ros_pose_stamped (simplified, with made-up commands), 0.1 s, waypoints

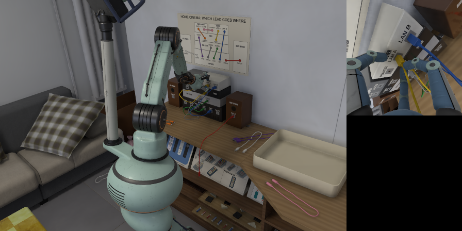R 619 223 235, 82 0 -57, -57 -1 -82, 25, tips 0 -47 137, 7 2 134, -7 3 134. Base. Camera -715 -866 923, 61 65 -45, 70 -71 -7
pose: {position: {x: 0.6195, y: 0.2228, z: 0.2354}, orientation: {x: -0.629, y: 0.624, z: -0.330, w: 0.327}}
gripper: {position: 0.0253}
thumb: {thumb_x: 0.0000, thumb_y: -0.0469, thumb_z: 0.1368}
index: {index_x: 0.0073, index_y: 0.0022, index_z: 0.1341}
middle: {middle_x: -0.0068, middle_y: 0.0028, middle_z: 0.1340}
base: {forward: 0.0000, left: 0.0000, turn_left: 0.000}

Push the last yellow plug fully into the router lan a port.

pose: {position: {x: 0.6278, y: 0.2213, z: 0.2349}, orientation: {x: -0.628, y: 0.626, z: -0.324, w: 0.329}}
gripper: {position: 0.0220}
thumb: {thumb_x: 0.0000, thumb_y: -0.0468, thumb_z: 0.1420}
index: {index_x: -0.0047, index_y: -0.0017, index_z: 0.1282}
middle: {middle_x: 0.0046, middle_y: -0.0017, middle_z: 0.1286}
base: {forward: 0.0001, left: 0.0000, turn_left: 0.000}
